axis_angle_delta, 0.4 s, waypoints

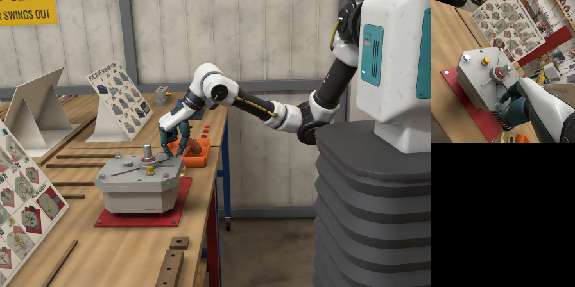R 459 -355 1018, 2 -15 -99, 99 15 0, 4, tips 12 34 124, 16 62 126, 6 45 63, -10 42 56, -22 42 51. Base. Camera 444 833 1442, -8 -94 -32, -99 10 -4

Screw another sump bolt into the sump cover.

position: -0.2 0.0 -0.1; rotation: -0.18 -0.08 0.98 35.1; gripper: 1.2; thumb: 0.2 -0.6 0.0; index: -0.1 0.4 0.0; middle: 0.0 -0.2 0.7; ring: 0.0 -0.1 0.7; little: 0.0 -0.2 0.5
base: 0.0 0.0 0.0
